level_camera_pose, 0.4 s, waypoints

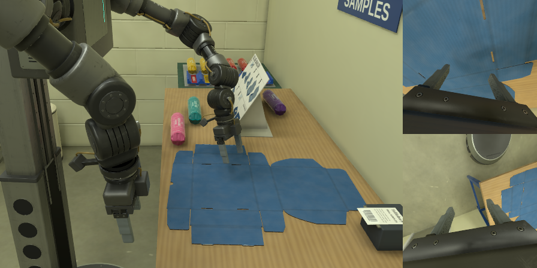R -125 494 639, 8 98 17, 2 -17 98, 75. L 131 681 1266, 25 95 -18, 57 1 82, 90. Base. Camera 757, 1 43 90, 100 -3 0
R469624410508598517502483598075 L533670566525595482557501582090 B500500500

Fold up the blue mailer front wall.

R458634431519590540498460591022 L532681566525595482557500582090
